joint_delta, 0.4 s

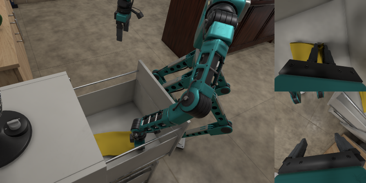R joints 92 0 -101 71 -84 81 -109, 468 62 750, 0 0 -100, 0 100 0, 94. L joints 2 61 -53 69 78 -43 15, 210 467 388, -13 -10 -99, -31 95 -6, 20. Torso joints 29. Camera 195 942 1326, 11 -66 -74, -95 -28 11

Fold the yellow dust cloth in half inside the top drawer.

R500499500499500500500500 L500497499491500499496514
